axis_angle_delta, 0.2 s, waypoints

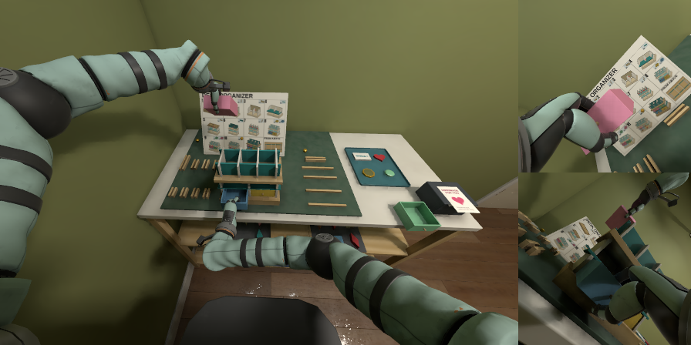R 466 109 847, 68 -13 -72, 71 -11 69, 10, tips 12 27 104, 17 49 104, 3 50 104. L 687 170 1123, 9 1 -100, -100 0 -9, 10, tips 12 -27 104, 18 -49 105, 3 -51 103. Base. Camera 119 5 1414, 68 3 -73, 4 -100 0

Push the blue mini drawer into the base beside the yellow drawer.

right position: 0.6 0.0 0.0; rotation: -0.20 0.98 0.03 0.2; gripper: 0.0; thumb: 0.1 1.2 -0.4; index: 0.0 -0.4 -0.1; middle: 0.0 -0.3 -0.1
left position: 0.0 0.0 0.0; rotation: 0.89 -0.45 -0.05 0.1; gripper: 0.0; thumb: 0.2 -1.0 -0.3; index: 0.0 0.3 -0.1; middle: 0.1 0.3 -0.2
base: 0.0 0.0 0.0
